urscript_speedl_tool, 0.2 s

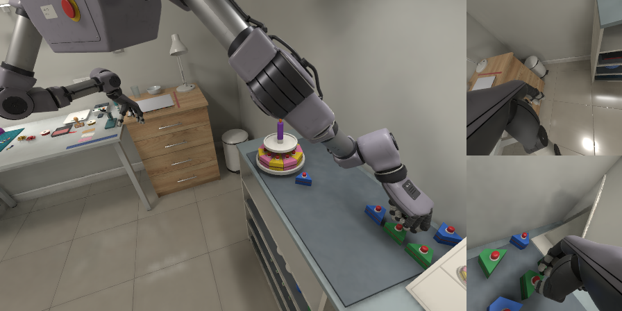R 390 527 371, 0 100 0, 61 0 -80, 16, tips 15 31 124, 22 62 125, 5 62 125, -11 40 66, -27 37 60. L -532 431 936, -19 94 -28, -48 -34 -81, 96, tips 15 12 123, 26 -105 124, 5 -106 125, -16 -106 122, -40 -102 103. Base. Camera 604, -6 58 81, 99 11 0

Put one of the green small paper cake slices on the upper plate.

speedl(in_tool([0.001, 0.002, 0.056, 0.00, 0.00, 0.00]), a=5) # right
rq_move(211) # right
set_thumb([0.000, 0.000, 0.000]) # right
set_index([0.000, 0.000, 0.000]) # right
set_middle([0.000, 0.000, 0.000]) # right
set_ring([0.000, 0.000, 0.000]) # right
set_little([0.000, 0.000, 0.000]) # right
speedl(in_tool([0.000, 0.000, 0.000, 0.00, 0.00, 0.00]), a=5) # left
rq_move(0) # left
set_thumb([0.000, 0.000, 0.000]) # left
set_index([0.000, 0.000, 0.000]) # left
set_middle([0.000, 0.000, 0.000]) # left
set_ring([0.000, 0.000, 0.000]) # left
set_little([0.000, 0.000, 0.000]) # left
set_base([0.000, 0.000, 0.00])
